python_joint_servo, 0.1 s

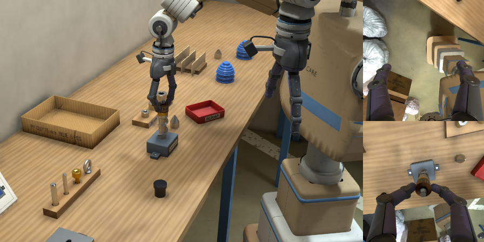R joints 119 -1 -123 69 -69 37 -67, 462 -117 150, 0 0 -100, -69 -72 0, 27, tips 0 -22 146, 0 21 147. L joints -11 146 51 114 -83 60 -119, 279 300 345, 0 0 -100, 0 -100 0, 126, tips 0 75 146, 0 -74 147. Torso joints 497. Base. Camera 595 1052 753, -14 -86 -49, -99 15 3
right.servo_j([2.076, -0.014, -2.139, 1.205, -1.201, 0.649, -1.178])
right.gripper.move(0.027)
right.move_thumb(0.000, -0.022, 0.146)
right.move_index(0.000, 0.021, 0.147)
left.servo_j([-0.183, 2.555, 0.883, 1.986, -1.441, 1.039, -2.078])
left.gripper.move(0.126)
left.move_thumb(0.000, 0.075, 0.146)
left.move_index(0.000, -0.074, 0.147)
torso.move(0.497)
base.move(0.000, 0.000, 0.000)

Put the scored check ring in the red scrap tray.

right.servo_j([2.097, -0.016, -2.137, 1.202, -1.213, 0.669, -1.184])
right.gripper.move(0.011)
right.move_thumb(0.000, -0.004, 0.140)
right.move_index(0.000, -0.002, 0.137)
left.servo_j([-0.182, 2.554, 0.884, 1.988, -1.441, 1.040, -2.076])
